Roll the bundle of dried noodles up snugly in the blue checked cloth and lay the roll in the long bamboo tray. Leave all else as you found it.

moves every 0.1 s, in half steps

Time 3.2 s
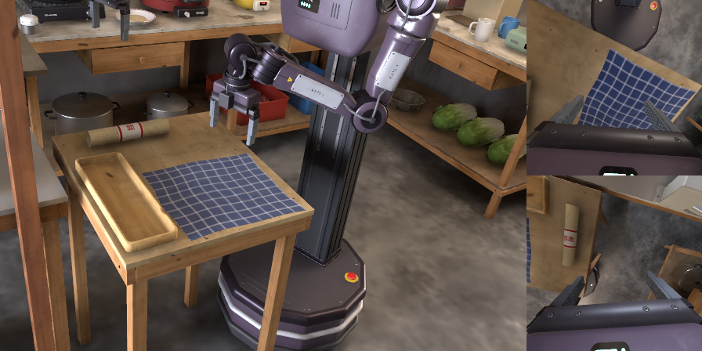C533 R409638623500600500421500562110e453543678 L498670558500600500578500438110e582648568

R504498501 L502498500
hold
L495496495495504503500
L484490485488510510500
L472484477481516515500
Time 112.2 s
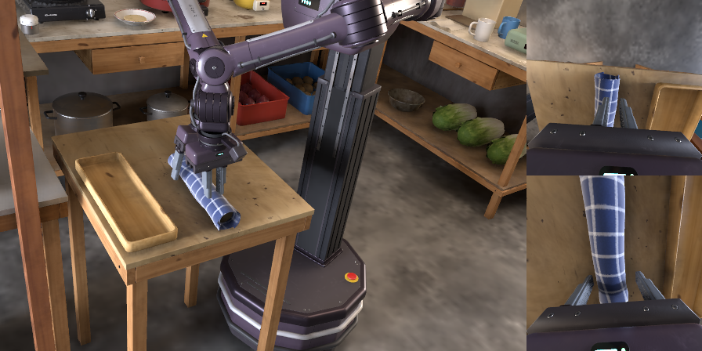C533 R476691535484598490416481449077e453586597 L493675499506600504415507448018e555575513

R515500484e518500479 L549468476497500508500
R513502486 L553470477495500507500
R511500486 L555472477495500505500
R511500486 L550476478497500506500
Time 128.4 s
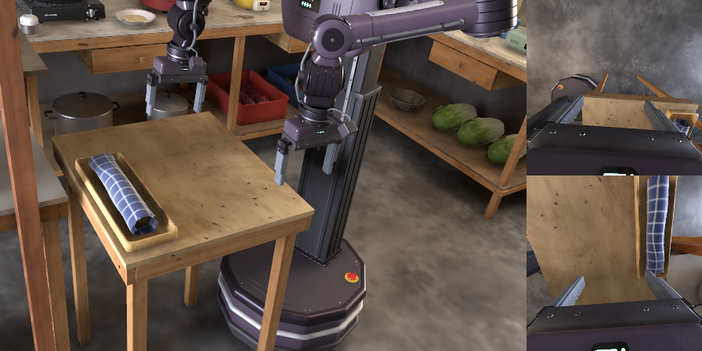C533 R462653546492600495415491448110e444558614 L537653489500600500415500448110e606559500

hold
hold
hold
hold
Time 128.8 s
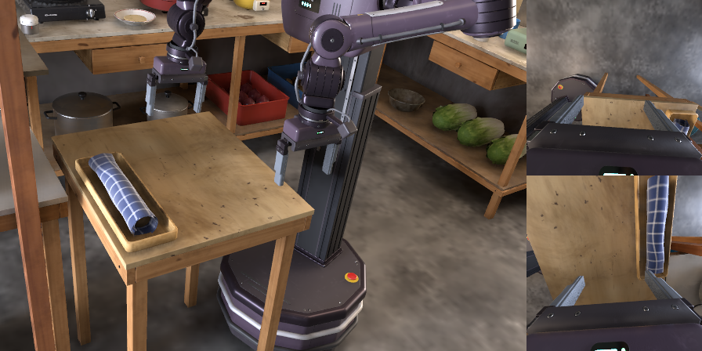C533 R462653546492600495415491448110e444558614 L536653489500600500415500448110e606559500

hold
hold
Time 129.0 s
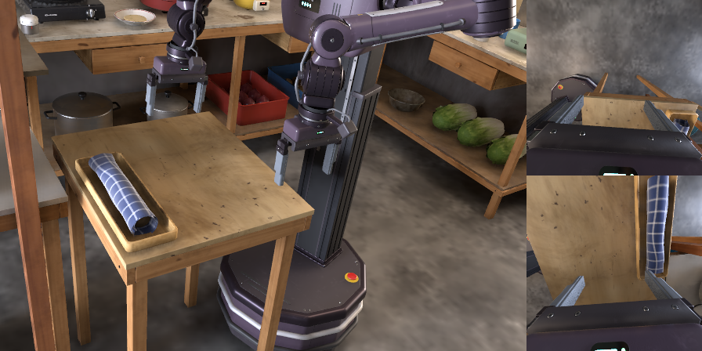C533 R462653546492600495415491448110e444558614 L536653489500600500415500448110e606559500

hold
hold
hold
hold
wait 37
done
